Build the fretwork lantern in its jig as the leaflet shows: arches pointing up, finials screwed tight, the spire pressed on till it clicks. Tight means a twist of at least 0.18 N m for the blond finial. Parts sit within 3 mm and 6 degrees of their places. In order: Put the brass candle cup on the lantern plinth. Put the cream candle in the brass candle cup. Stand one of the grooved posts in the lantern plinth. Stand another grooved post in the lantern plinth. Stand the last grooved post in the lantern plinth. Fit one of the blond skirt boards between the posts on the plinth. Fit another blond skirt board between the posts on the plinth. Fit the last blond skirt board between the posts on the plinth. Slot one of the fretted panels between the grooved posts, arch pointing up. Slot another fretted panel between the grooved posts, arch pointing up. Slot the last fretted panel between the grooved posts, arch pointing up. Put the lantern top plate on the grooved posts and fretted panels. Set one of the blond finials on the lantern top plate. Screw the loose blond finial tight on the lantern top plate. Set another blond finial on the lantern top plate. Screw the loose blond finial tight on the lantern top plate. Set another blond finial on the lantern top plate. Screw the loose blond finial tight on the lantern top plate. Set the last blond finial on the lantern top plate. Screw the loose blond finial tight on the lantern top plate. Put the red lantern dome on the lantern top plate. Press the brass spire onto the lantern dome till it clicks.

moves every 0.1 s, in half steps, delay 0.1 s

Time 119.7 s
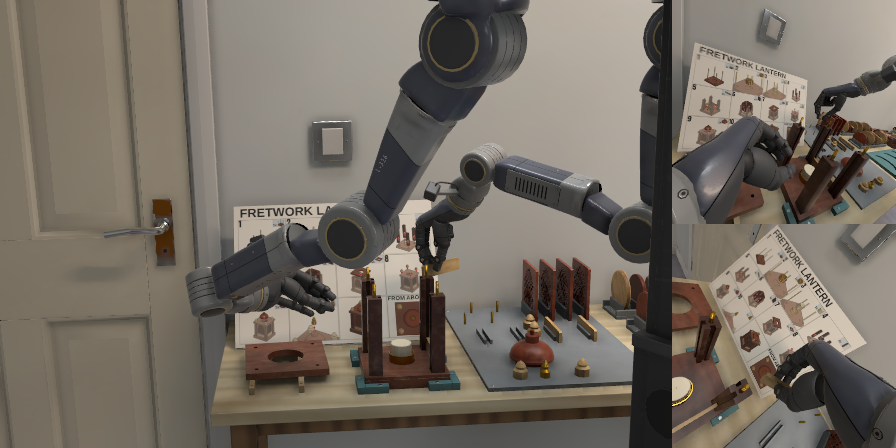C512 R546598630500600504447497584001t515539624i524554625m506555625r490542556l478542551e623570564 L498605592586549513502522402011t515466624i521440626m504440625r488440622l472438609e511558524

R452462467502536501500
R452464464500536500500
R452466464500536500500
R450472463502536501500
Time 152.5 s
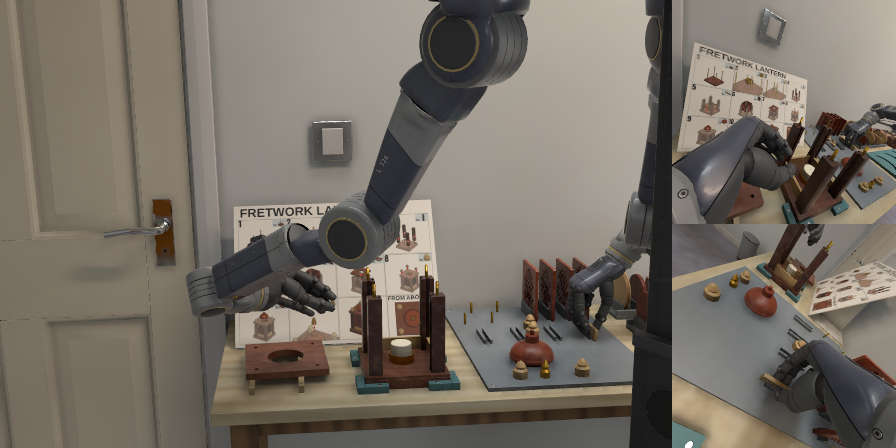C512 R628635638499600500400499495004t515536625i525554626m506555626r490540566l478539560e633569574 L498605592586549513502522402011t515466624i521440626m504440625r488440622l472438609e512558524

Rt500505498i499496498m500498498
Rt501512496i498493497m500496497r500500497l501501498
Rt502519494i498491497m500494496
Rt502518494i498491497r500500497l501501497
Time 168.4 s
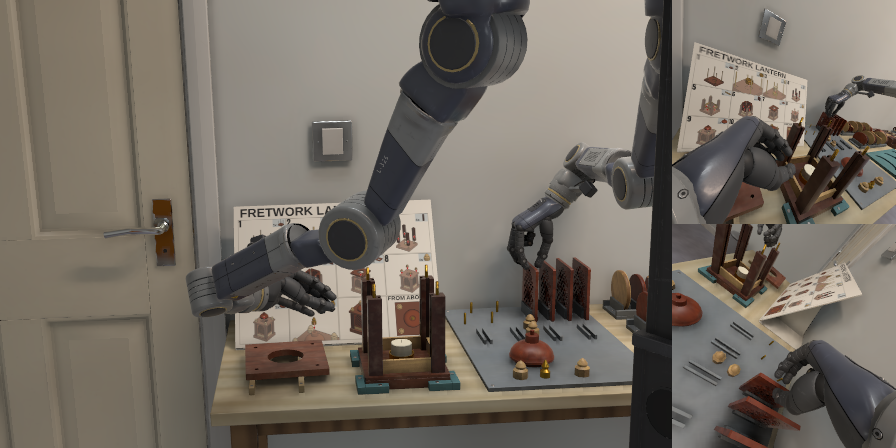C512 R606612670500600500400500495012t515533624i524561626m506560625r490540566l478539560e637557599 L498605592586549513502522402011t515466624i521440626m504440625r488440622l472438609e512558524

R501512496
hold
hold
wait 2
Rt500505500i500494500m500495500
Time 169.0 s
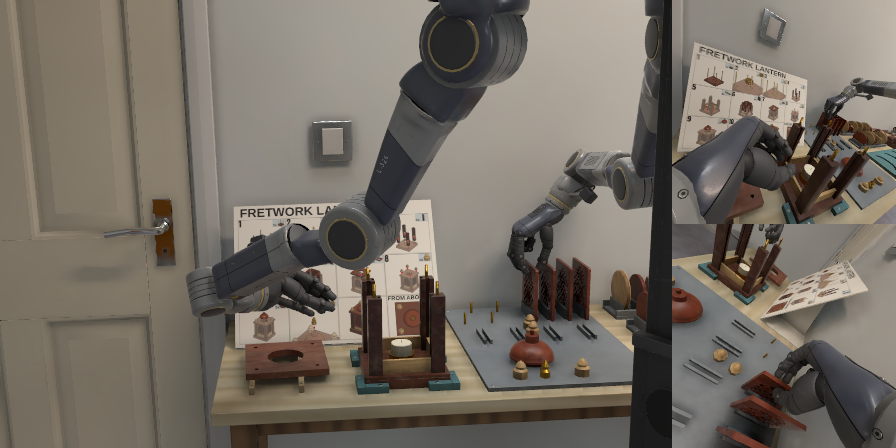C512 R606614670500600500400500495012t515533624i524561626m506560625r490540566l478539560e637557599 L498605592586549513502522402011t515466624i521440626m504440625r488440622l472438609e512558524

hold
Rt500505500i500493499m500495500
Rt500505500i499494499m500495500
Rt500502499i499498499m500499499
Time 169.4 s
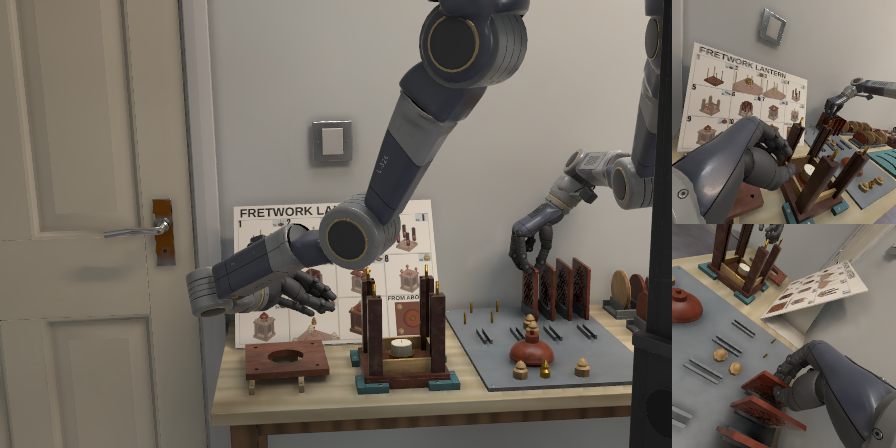C512 R606614669500600500400500495003t515536625i524555626m506555626r490540566l478539560e637557599 L498605592586549513502522402011t515466624i521440626m504440625r488440622l472438609e512558524

Rt501509497i498495498m500497498r500500499l501500499
Rt502517493i498492497m499494496r500500497l501501497
Rt503521491i498490496m499491495
Rt502519492r500500497l501500497
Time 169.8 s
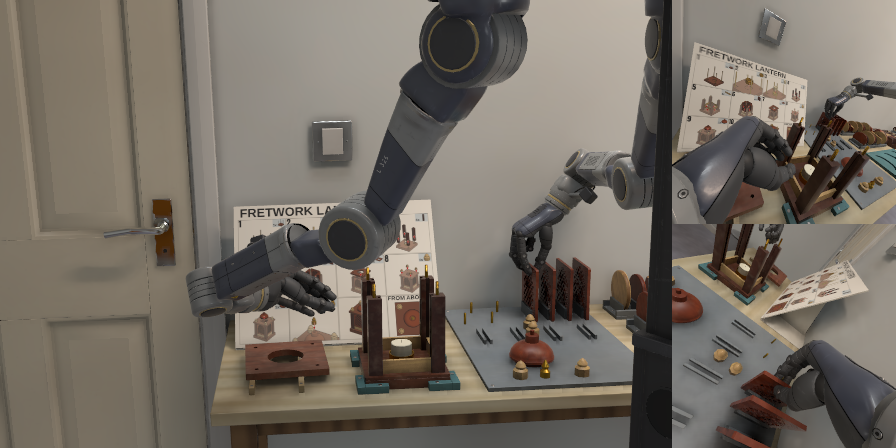C512 R606614669500600500400500495001t515538624i524554626m506555625r490540564l479540557e637557599 L498605592586549513502522402011t515466624i521440626m504440625r488440622l472438609e512558524

Rr500500497l501500498
Rt502519493m499491496l500500498
Rr500500497l500500498
hold
Rr500501497l500501498
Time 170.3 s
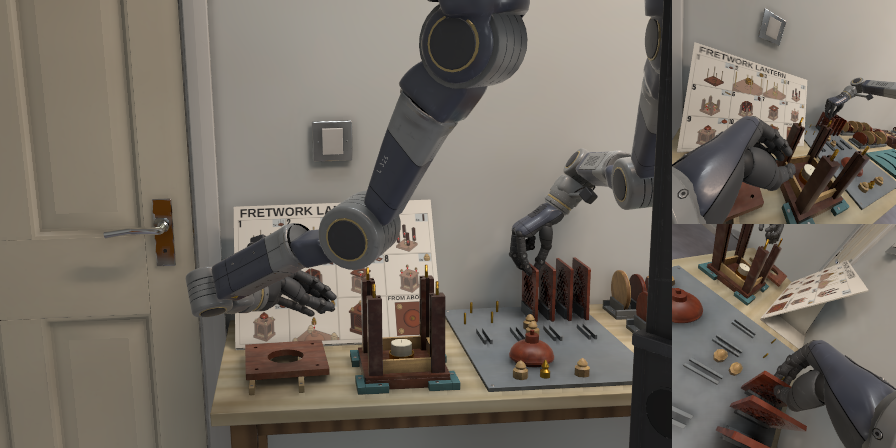C512 R606614669500600500400500495001t515538624i524554625m506554625r490540560l479540554e637557599 L498605592586549513502522402011t515466624i521440626m504440625r488440622l472438609e512558524

R500484497
R500462497
R498448493r500501498l500501498
R491444482
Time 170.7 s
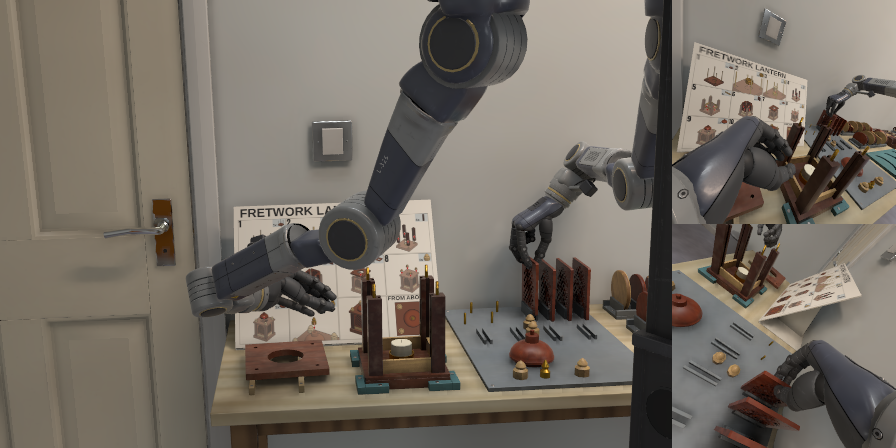C512 R606607669500600500400500495001t515538624i524554625m506554625r490541557l478541552e637557599 L498605592586549513502522402011t515466624i521440626m504440625r488440622l472438609e512558524

R480444465
R466446445r500502499
R454454427
R449464421
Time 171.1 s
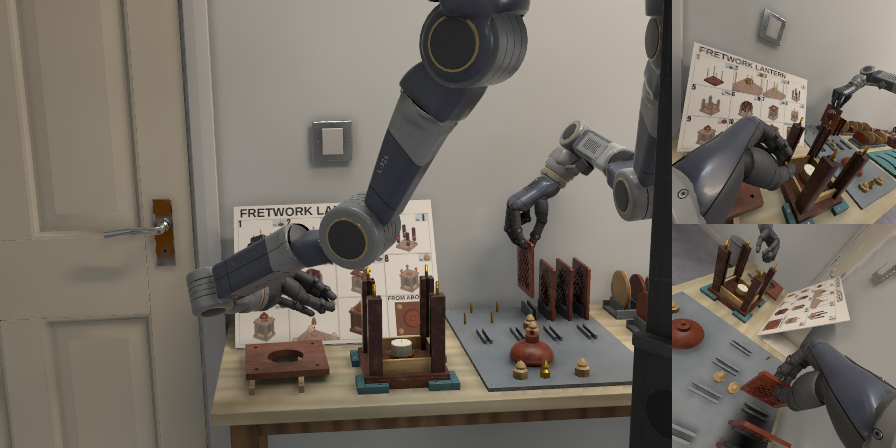C512 R599596658500600500400500495001t515538624i524554625m506554625r490543556l478541551e636562590 L498605592586549513502522402011t515466624i521440626m504440625r488440622l472438609e512558524

R446468418
R446466418
R445464417
R446464415
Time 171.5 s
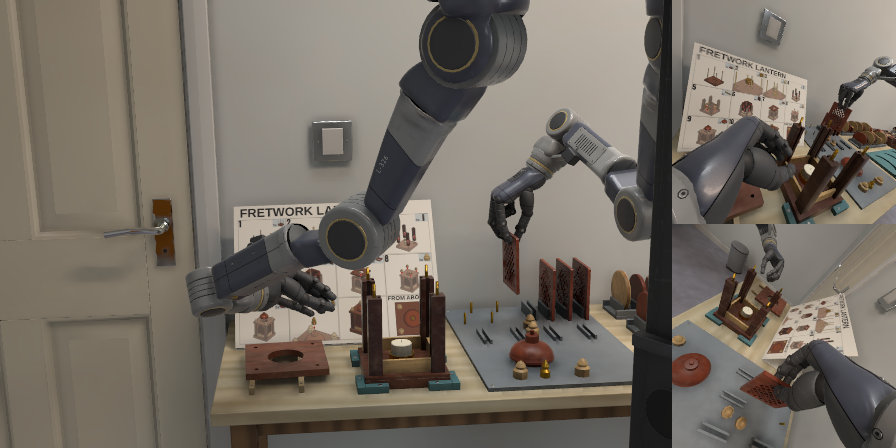C512 R587589641500600501400500495001t515538624i524554625m506554625r490543556l478541551e633567579 L498605592586549513502522402011t515466624i521440626m504440625r488440622l472438609e512558524

R445464417
R444464421
R440464426
R439462430
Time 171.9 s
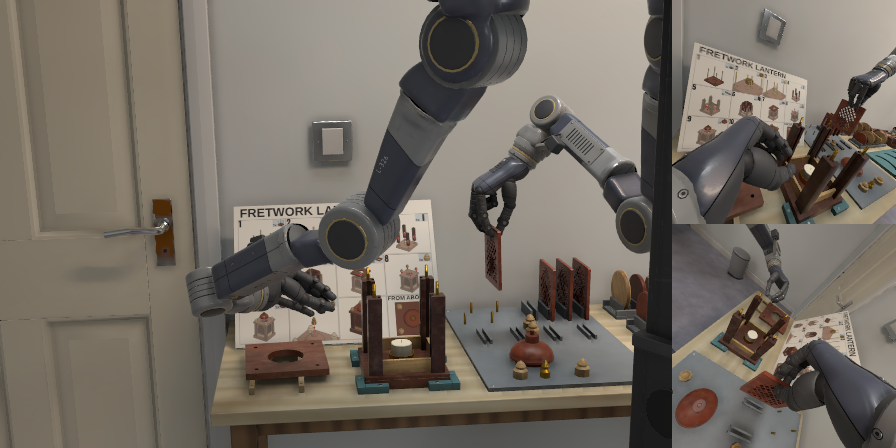C512 R574581623500600500400500495001t515538624i524554625m506554625r490543556l478541551e632569572 L498605592586549513502522402011t515466624i521440626m504440625r488440622l472438609e512558524

R433460433
R428460437
R426462442
R427464447
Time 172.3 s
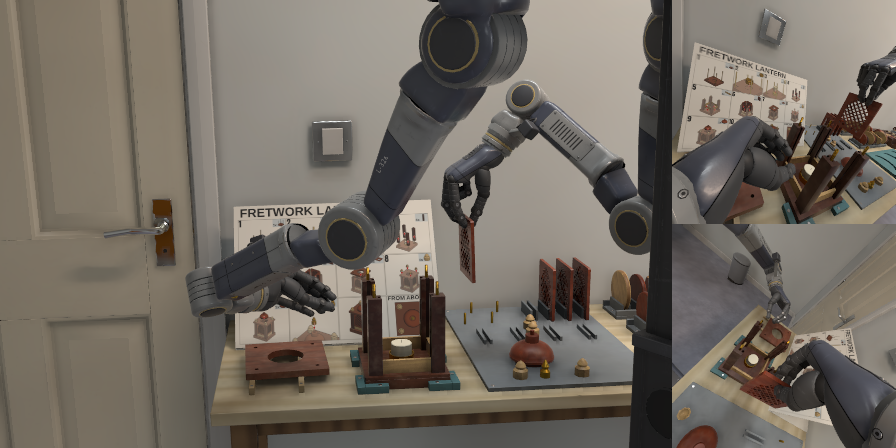C512 R558573610500600500400500495001t515538624i524554625m506554625r490543556l478541551e628569574 L498605592586549513502522402011t515466624i521440626m504440625r488440622l472438609e512558524

R433472452
R444482461
R464500472
R486520486
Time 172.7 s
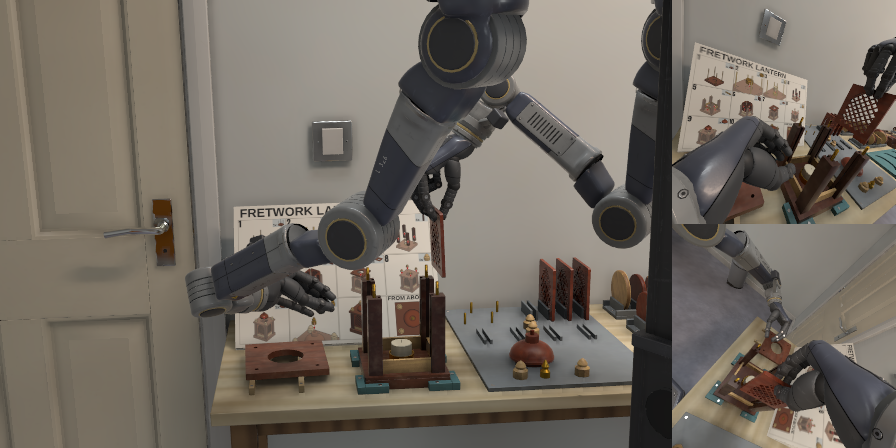C512 R546569601501600500400501495001t515538624i524554625m506554625r490543556l478541551e623567578 L498605592586549513502522402011t515466624i521440626m504440625r488440622l472438609e512558524

R500524494
R504512498
R503502500
hold
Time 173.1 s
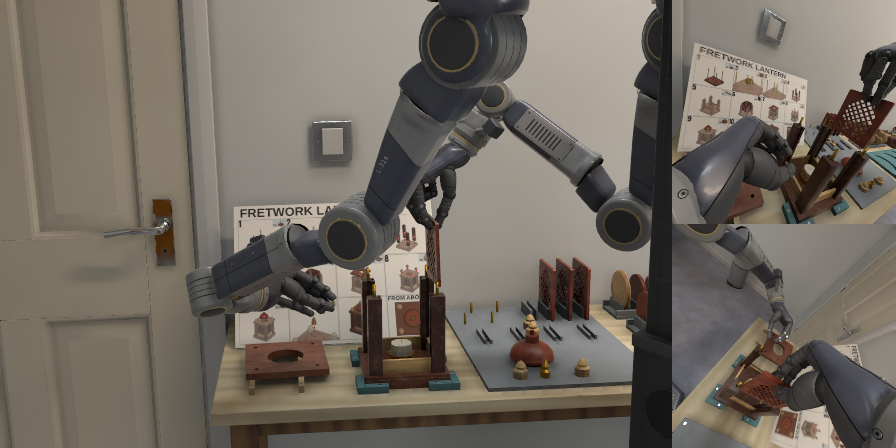C512 R545572601500600500400500495001t515538624i524554625m506554625r490543556l478541551e624568576 L498605592586549513502522402011t515466624i521440626m504440625r488440622l472438609e512558524

hold
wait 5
R504500501
hold
hold
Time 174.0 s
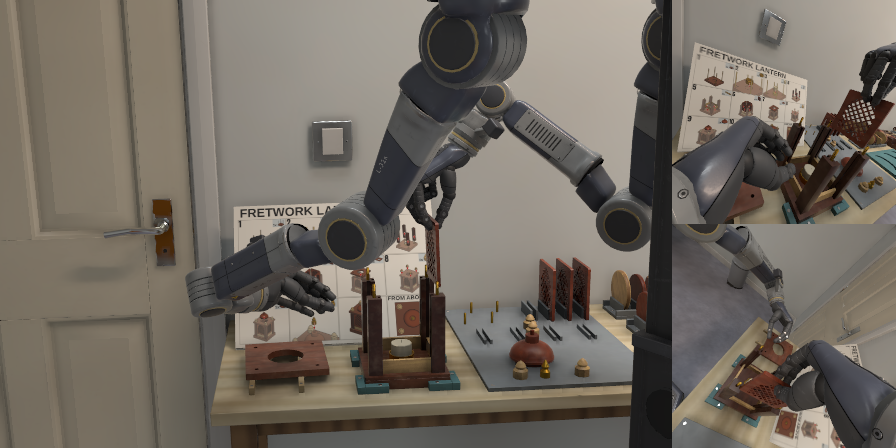C512 R545572601500600500400500495001t515538624i524554625m506554625r490543556l478541551e624568576 L498605592586549513502522402011t515466624i521440626m504440625r488440622l472438609e512558524

hold
R503502497500502503500
R503506497502504504500
R504510498502504507500
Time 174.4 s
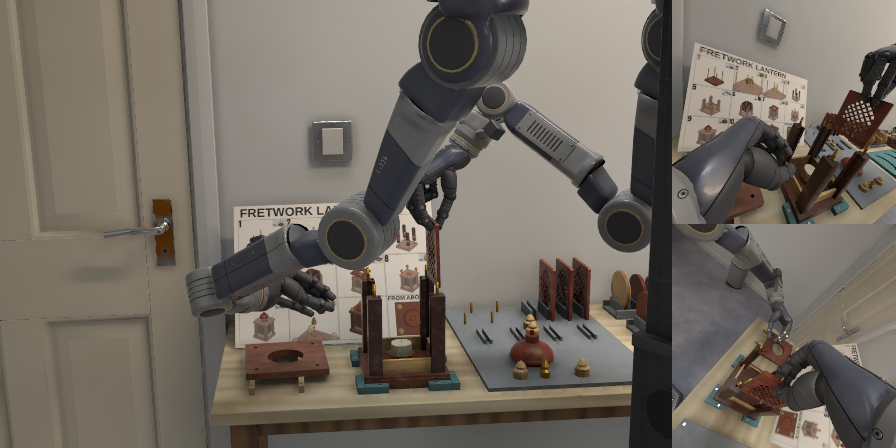C512 R545573601499600500400499496001t515538624i524554625m506554625r490543556l478541551e625568574 L498605592586549513502522402011t515466624i521440626m504440625r488440622l472438609e512558524

R504510498
R504508498
R503508500
R501508498
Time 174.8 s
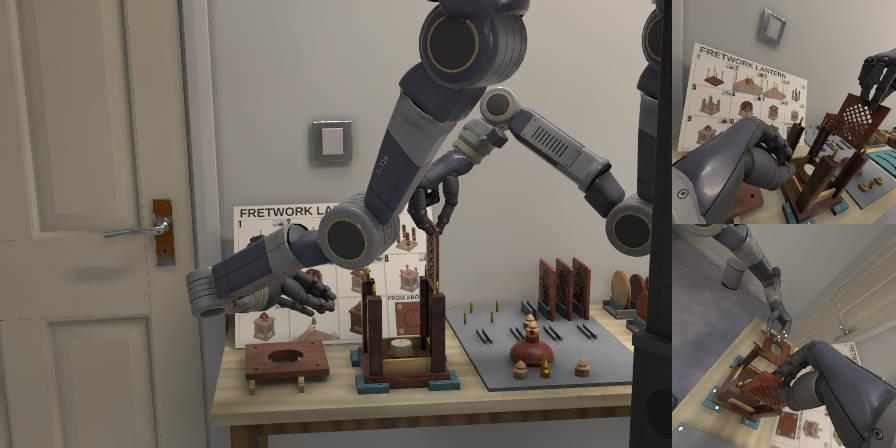C512 R546576601496600501400496497001t515538624i524554625m506554625r490543556l478541551e627569572 L498605592586549513502522402011t515466624i521440626m504440625r488440622l472438609e512558524

R501506498
R503506497
R504504498
R503502500
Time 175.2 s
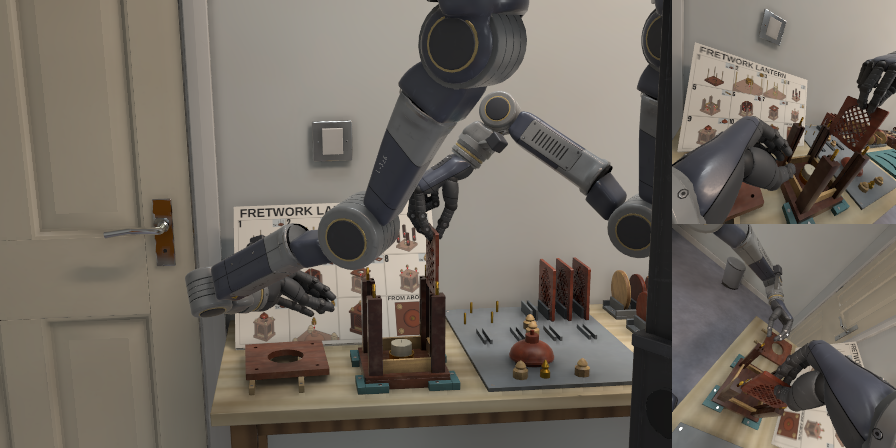C512 R546577601496600501400497497001t515538624i524554625m506554625r490543556l478541551e627569571 L498605592586549513502522402011t515466624i521440626m504440625r488440622l472438609e512558524

hold
hold
R501514498
R503528500500498497500t501518493m500492496
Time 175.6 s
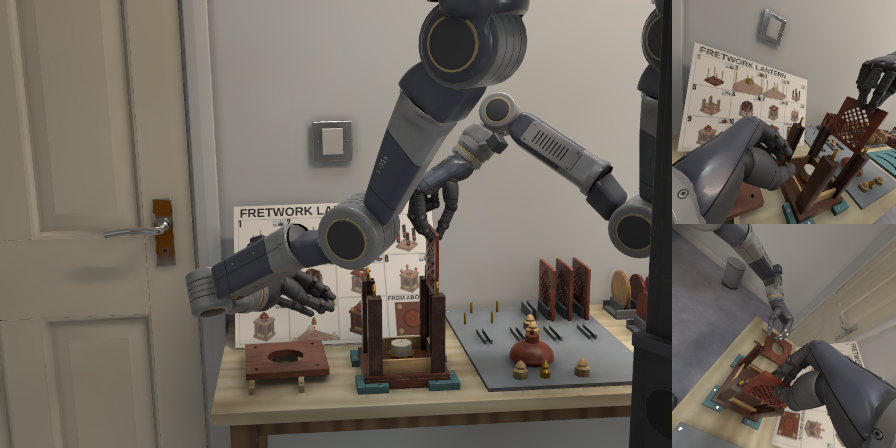C512 R545578601496600501400496497001t515538624i524554625m506554625r490543556l478541551e628570570 L498605592586549513502522402011t515466624i521440626m504440625r488440622l472438609e512558524

R504536498500496494500t501517494i498491497
R501540498t501516494i498492497m500493496
R501552498500498497500t501515494m499493497
R504560498m499494497
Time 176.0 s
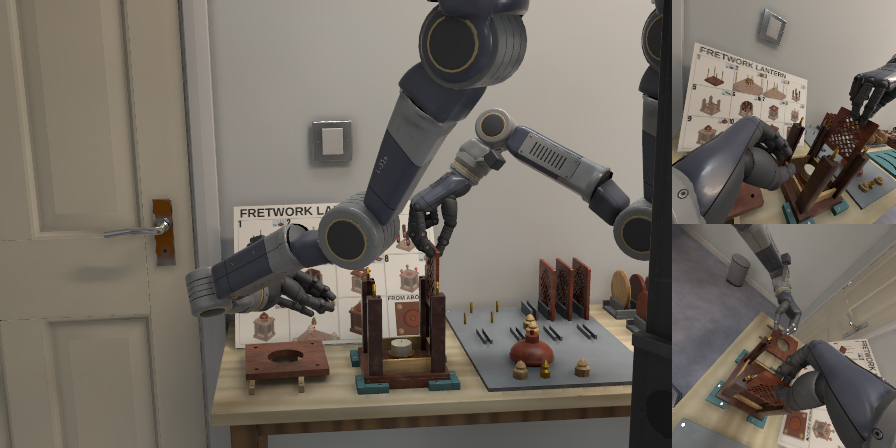C512 R545588601500600500400500495001t515538624i524554626m506554625r490543556l478541551e629570567 L498605592586549513502522402011t515466624i521440626m504440625r488440622l472438609e512558524

R506564500t501515495
R506562500i498492497
R506546500
R504530498
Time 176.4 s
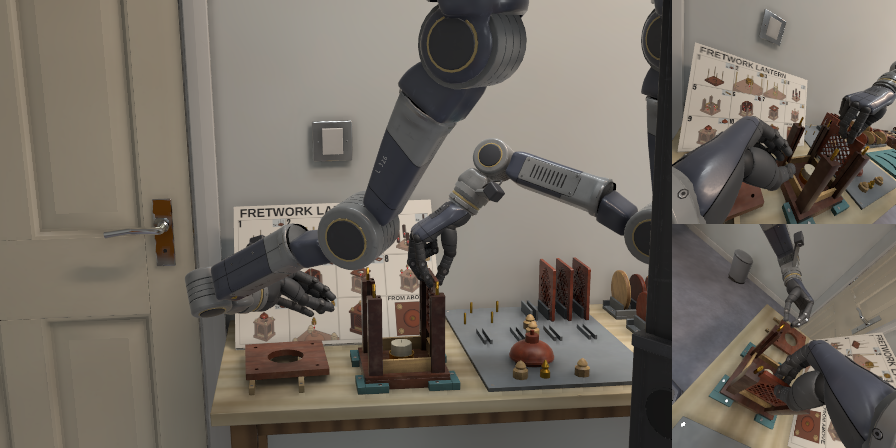C512 R546600601500600500400500494001t515539624i524554626m506555625r490543556l478541551e632571563 L498605592586549513502522402011t515466624i521440626m504440625r488440622l472438609e512558524

R503520500
R503514500
hold
hold
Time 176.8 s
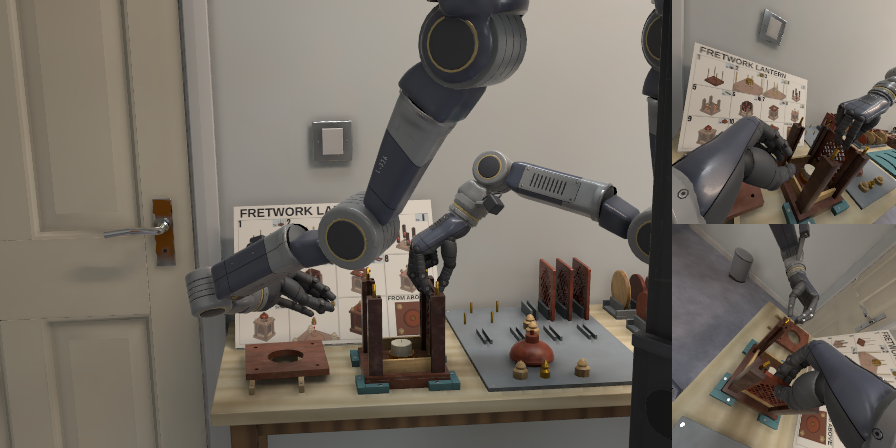C512 R545604601500600500400500494001t515539624i524554626m506555625r490543556l478541551e632571562 L498605592586549513502522402011t515466624i521440626m504440625r488440622l472438609e512558524

hold
Rt500507498i499496499m500497499
Rt500501500i500499500m500499500
Rt500499500i500501500m500501500
Rt500497500i500503500m500503500
Rt500496499i500504499m500504499
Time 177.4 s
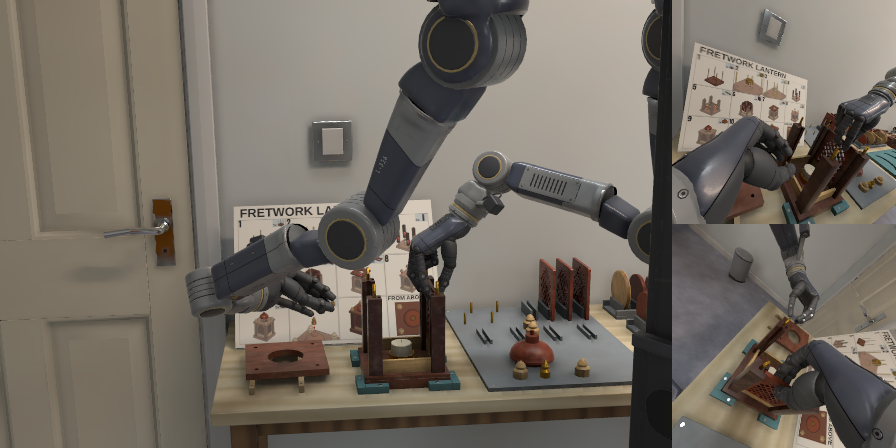C512 R546604601500600500400500495005t515537625i525557626m506557626r490543556l478541551e632571562 L498605592586549513502522402011t515466624i521440626m504440625r488440622l472438609e512558524

Rt500495499i500506499m500505499r500499502l500499501
Rt500497500m500503500r500497503l501498505
R501500498i499502500r500498506l500499504
Rr500499504l500499503
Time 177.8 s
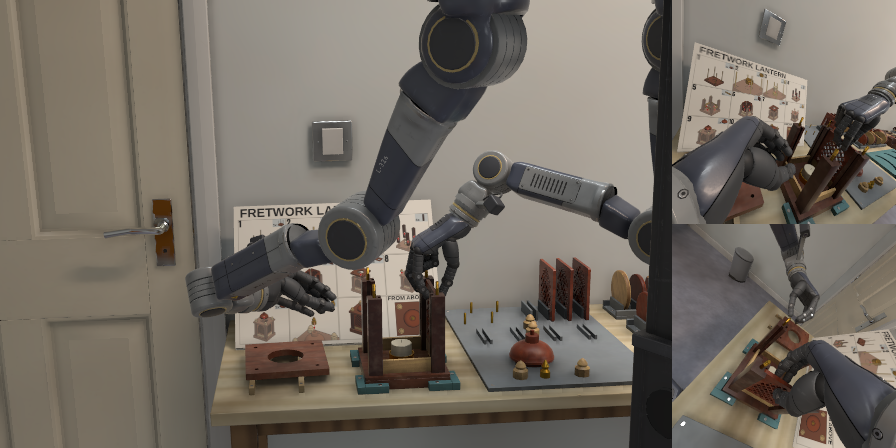C512 R546604601500600500400500495014t514532624i524562625m506561625r490541559l478540554e632571562 L498605592586549513502522402011t515466624i521440626m504440625r488440622l472438609e512558524

Rl500499504
R501486498r500500502l501499504
R504462498
R509452502r500500502
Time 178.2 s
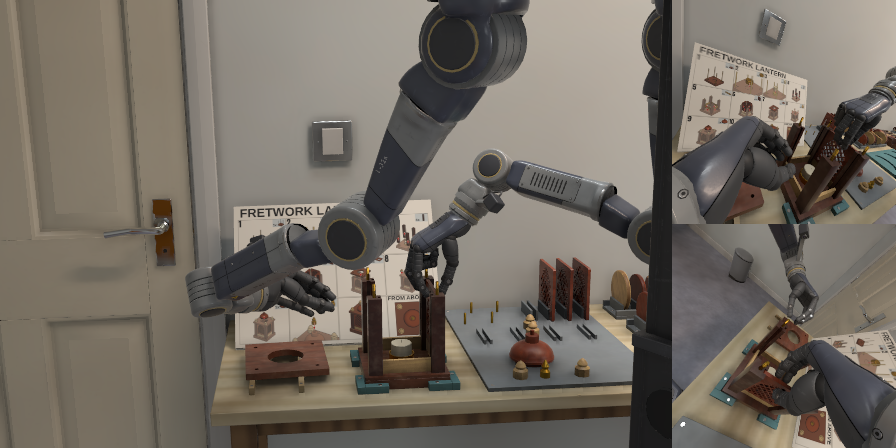C512 R546600601500600500400500495014t515532624i523561625m506561625r490541563l479539559e632571563 L498605592586549513502522402011t515466624i521440626m504440625r488440622l472438609e512558524

R514462512r500500502l500500501
R531476529
R552488550r500500502
R568498565
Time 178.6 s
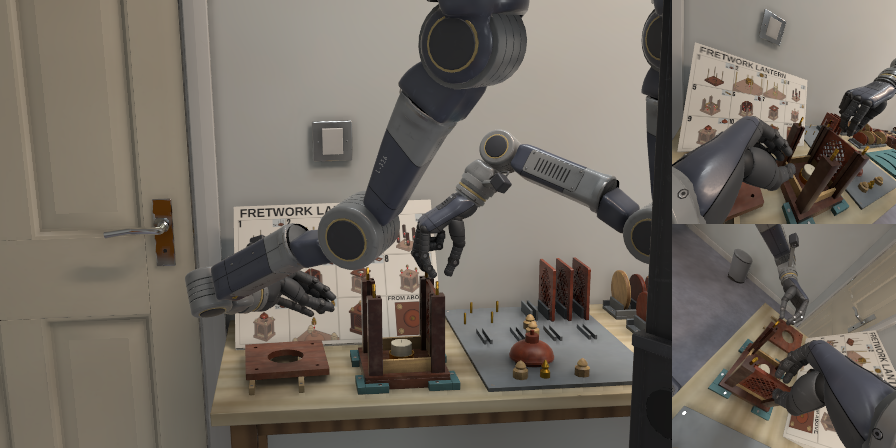C512 R552595607500600500400500495014t515532624i523561625m506561625r490540565l479539559e632571564 L498605592586549513502522402011t515466624i521440626m504440625r488440622l472438609e512558524

R574504573
R576506575
R574506573
R574506573
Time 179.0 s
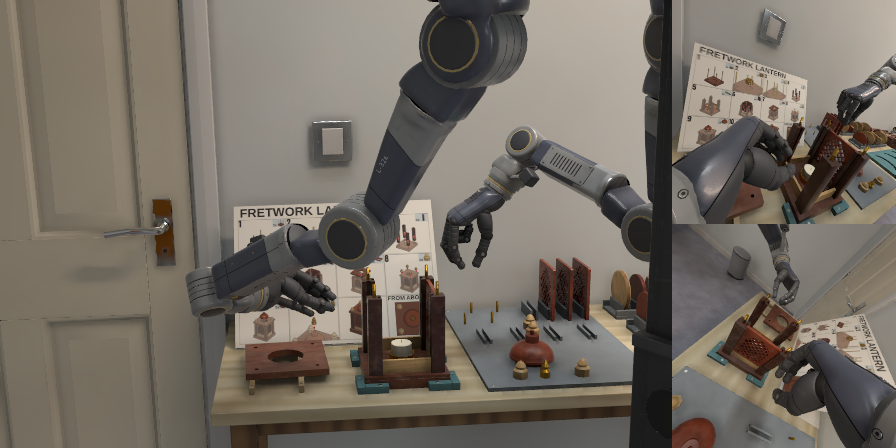C512 R568596623499600500400499495014t515532624i523561625m506561625r490540566l479539559e632570567 L498605592586549513502522402011t515466624i521440626m504440625r488440622l472438609e512558524

R577506573
R577506573
R574506573e510486550
R574508573
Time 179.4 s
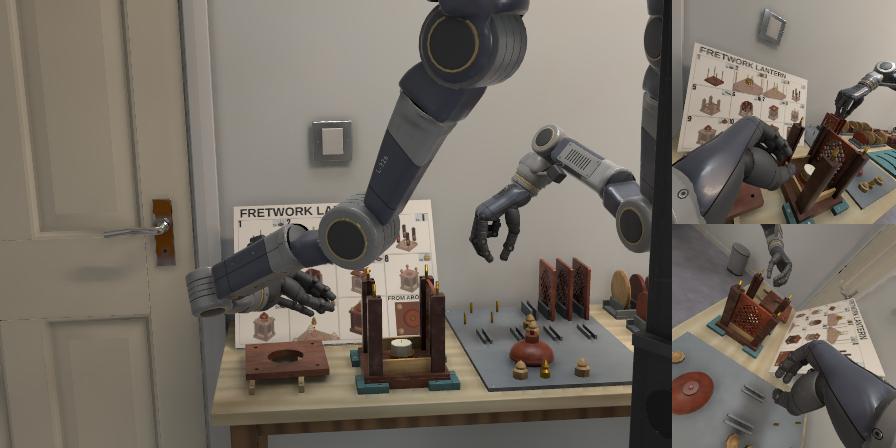C512 R584598640499600500400499494014t515532624i523561625m506561625r490540566l479539559e633568576 L498605592586549513502522402011t515466624i521440626m504440625r488440622l472438609e512558524

R576508572
R576508572
R576508572
R574510570
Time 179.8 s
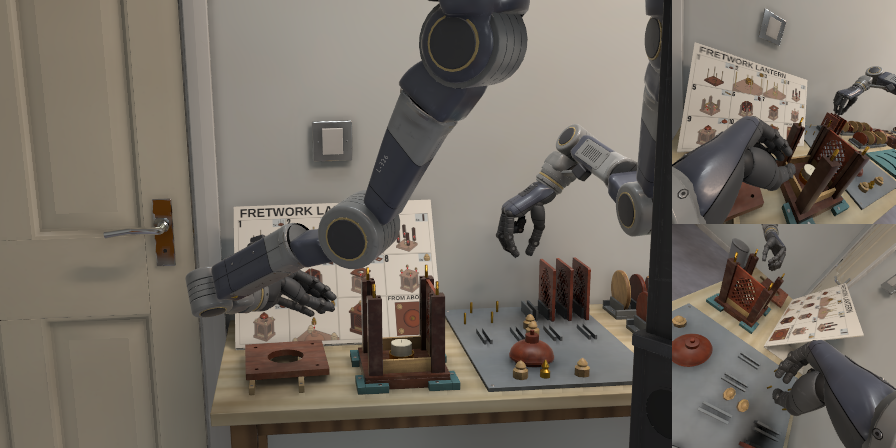C512 R601600656499600500400499494014t515532624i523561625m506561625r490540566l479539559e636564588 L498605592586549513502522402011t515466624i521440626m504440625r488440622l472438609e512558524

R573512569
R565514560
R549516544
R531514526
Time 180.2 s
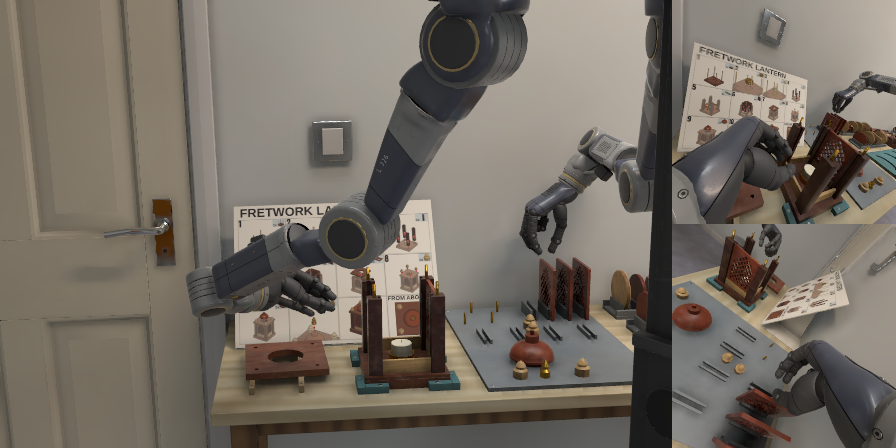C512 R614603669499600500400499494014t515532624i523561625m506561625r490540566l479539559e640557599 L498605593586549513502522402011t515466624i521440626m504440625r488440622l472438609e512558524

R512506510
hold
hold
hold
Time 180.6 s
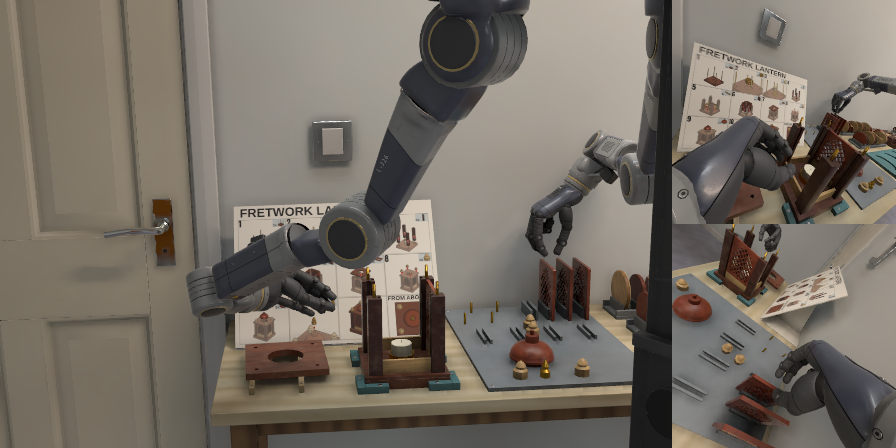C512 R616604671500600500400500494014t515532624i523561625m506561625r490540566l479539559e641555601 L498605592586549513502522402011t515466624i521440626m504440625r488440622l472438609e512558524

hold
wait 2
R498498496
hold
hold
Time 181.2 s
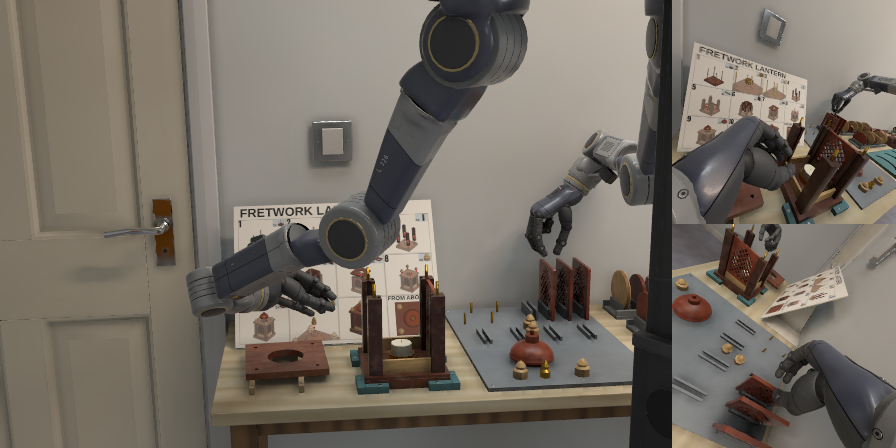C512 R616604671500600500400500494014t515532624i523561625m506561625r490540566l479539559e641556600 L498605592586549513502522402011t515466624i521440626m504440625r488440622l472438609e512558524

hold
R498514496
R497528495
R497532495
R498528496
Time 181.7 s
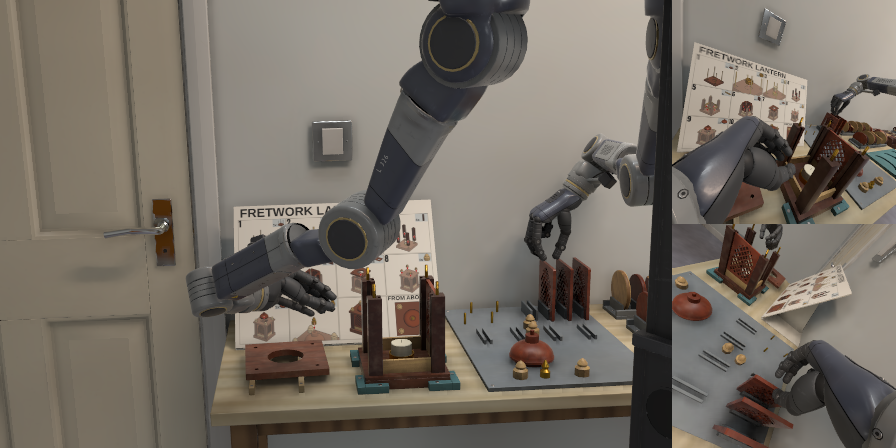C512 R615608670500600500400500494014t515532624i523561625m506561625r490540566l479539559e640556600 L498605592586549513502522402011t515466624i521440626m504440625r488440622l472438609e512558524

R500526497500500500500
R500522497
R500512497
hold
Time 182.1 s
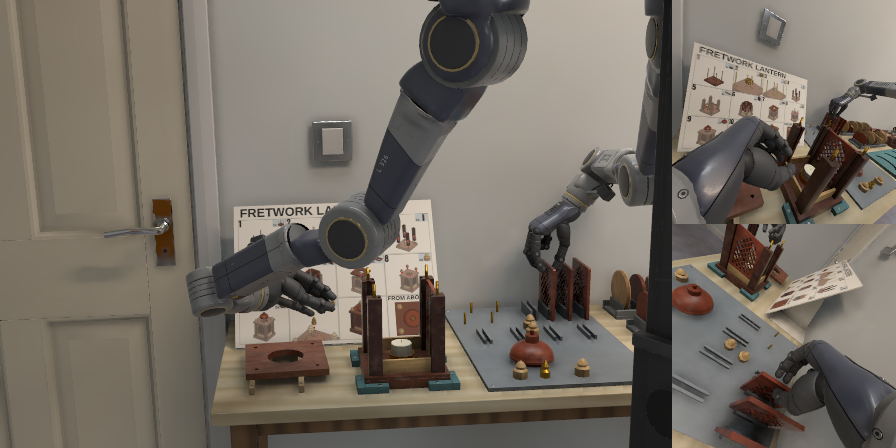C512 R615614670500600500400500494014t515532624i523561625m506561625r490540566l479539559e640556600 L498605592586549513502522402011t515466624i521440626m504440625r488440622l472438609e512558524

hold
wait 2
Rt500505500i500495500m500495500
hold
Rt500505500i500495500m500495500
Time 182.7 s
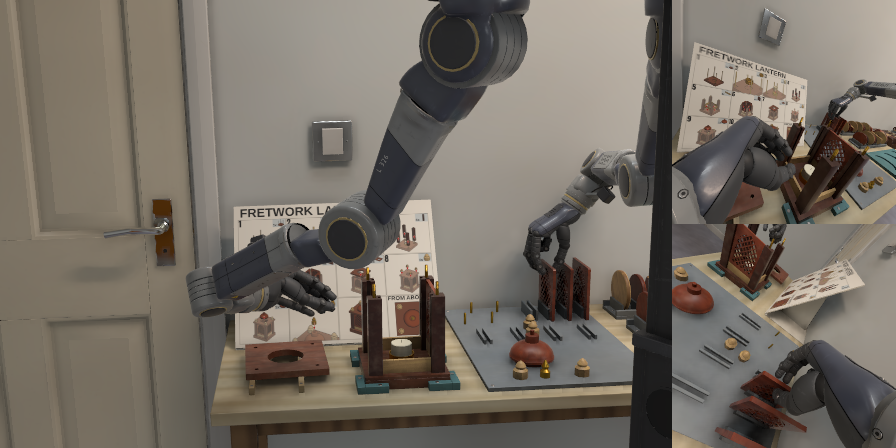C512 R615614670500600500400500494009t515535624i524559626m506559625r490540566l479539559e640556600 L498605592586549513502522402011t515466624i521440626m504440625r488440622l472438609e512558524

Rt500505500i500495500m500495500
Rt500503500i500495500m500495500
Rt500501499i500498499m500499499
Rt501509496i499497498m500497497r500500499l500501499
